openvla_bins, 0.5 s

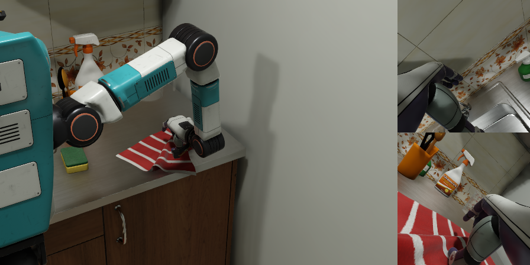R -92 20 1894, -32 42 85, -42 -87 27, 35, tips 15 11 122, 15 85 122, 6 36 87, -9 31 78, -18 32 70. L -636 -211 1720, -3 84 54, 53 47 -70, 93, tips 15 10 122, 21 -103 119, 4 -105 123, -13 -106 119, -28 -102 98. Camera 1086, 3 -84 -54

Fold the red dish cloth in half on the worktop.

146 125 91 128 128 128 100 128 130 128 128 128 128 128 128 128 128 128 128 128 128 128 128 128 128 128 128 128 255 128 128 128 128 128 128 128 128 128 128 128 128 128 128 128
